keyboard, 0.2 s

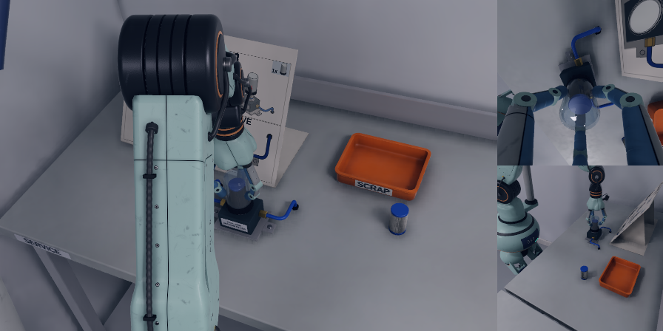R -101 812 760, 0 100 1, 96 0 28, 44, tips 0 -30 146, 25 15 146, -25 15 146. Base. Camera 917, -7 70 71, 100 10 0

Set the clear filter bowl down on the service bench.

> q15 x15
